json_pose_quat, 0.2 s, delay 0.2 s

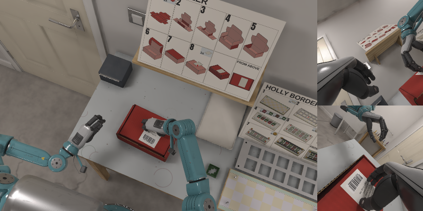R 513 -36 947, 6 8 -99, 1 100 8, 46, tips 13 17 124, 21 78 126, 4 77 125. L 430 158 1017, 83 -18 -53, -52 11 -85, 16, tips 15 -32 125, 21 -62 125, 4 -62 125. Base. Camera 124 -245 2281, 35 17 -92, 44 -90 0
{"right": {"position": [0.513, -0.036, 0.947], "rotation": [0.030, 0.008, 0.999, 0.042], "gripper": 0.046, "thumb": [0.013, 0.017, 0.124], "index": [0.021, 0.078, 0.126], "middle": [0.004, 0.077, 0.125]}, "left": {"position": [0.430, 0.158, 1.017], "rotation": [0.303, -0.550, 0.680, -0.379], "gripper": 0.016, "thumb": [0.015, -0.032, 0.125], "index": [0.021, -0.062, 0.125], "middle": [0.004, -0.062, 0.125]}, "base": [0.000, 0.000, 0.000]}

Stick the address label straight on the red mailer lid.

{"right": {"position": [0.504, -0.036, 0.942], "rotation": [0.027, 0.008, 0.999, 0.044], "gripper": 0.047, "thumb": [0.016, 0.016, 0.125]}}
